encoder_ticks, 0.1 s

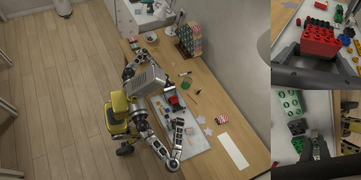R joints 95 71 -95 136 -85 82 -34, 302 -218 39, -2 13 -99, -99 -15 0, 15. L joints 73 53 -95 115 116 -22 130, 399 19 22, 13 -88 -46, -99 -14 -1, 89. Torso joints 230. Base. Camera -115 -569 1454, 14 46 -88, 97 -24 2
3132,2858,964,3594,1085,2982,1658,15,2875,2650,969,3362,3366,1801,3530,89,230,0,0,2048

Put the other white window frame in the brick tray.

3132,2858,964,3595,1085,2983,1658,29,2875,2650,969,3362,3367,1800,3530,79,230,0,0,2048
